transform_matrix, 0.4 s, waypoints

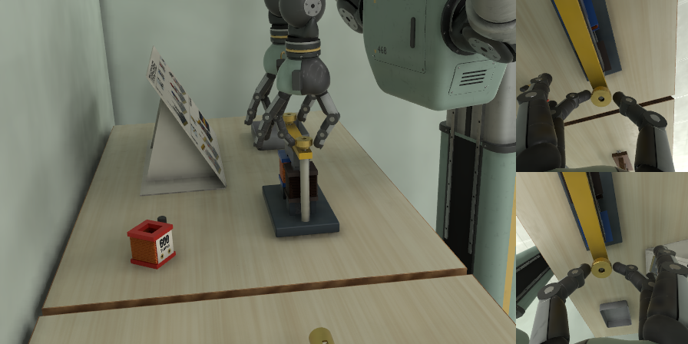R 380 -13 181, -2 -1 -100, 90 -43 -1, 32, tips 0 -26 145, 23 81 144, 0 24 146, -23 78 145. L 424 155 182, 0 -1 -100, -78 62 -1, 32, tips 0 26 145, 23 -79 145, 0 -24 146, -23 -79 145. Base. Camera 881 1134 517, -33 -88 -34, -93 37 -5
right matrix: 0.433 0.901 -0.017 0.380 0.901 -0.433 -0.007 -0.013 -0.014 -0.012 -1.000 0.181; gripper: 0.032; thumb: 0.000 -0.026 0.145; index: 0.023 0.081 0.144; middle: 0.000 0.024 0.146; ring: -0.023 0.078 0.145
left matrix: -0.623 -0.782 -0.001 0.424 -0.782 0.623 -0.012 0.155 0.010 -0.007 -1.000 0.182; gripper: 0.032; thumb: 0.000 0.026 0.145; index: 0.023 -0.079 0.145; middle: 0.000 -0.024 0.146; ring: -0.023 -0.079 0.145
base: 0.000 0.000 0.000

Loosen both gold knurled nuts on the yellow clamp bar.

right matrix: 0.938 0.347 -0.018 0.380 0.347 -0.938 -0.005 -0.012 -0.019 -0.001 -1.000 0.182; gripper: 0.034; index: 0.023 0.101 0.131; middle: 0.000 0.025 0.147; ring: -0.023 0.099 0.132
left matrix: -0.992 -0.125 -0.002 0.425 -0.125 0.992 -0.011 0.155 0.004 -0.011 -1.000 0.182; gripper: 0.034; thumb: 0.000 0.026 0.144; index: 0.023 -0.099 0.132; middle: 0.000 -0.025 0.146; ring: -0.023 -0.097 0.135
